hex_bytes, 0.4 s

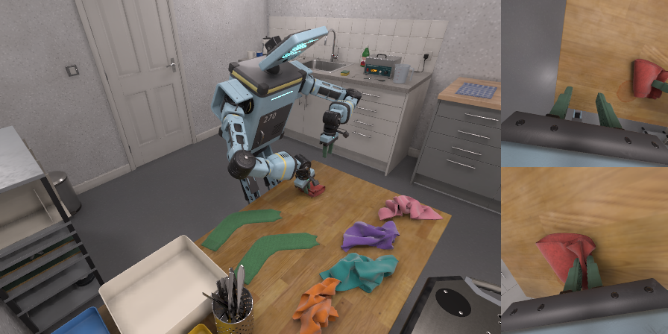R 256 878 1122, 24 94 24, -66 34 -67, 11. L 391 768 1302, 1 100 0, -70 0 -71, 45. Base. Camera 1651, -2 54 84, 100 4 0

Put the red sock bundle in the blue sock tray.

7F87CC7A37A080B7F5F40800800800800800800983800800800
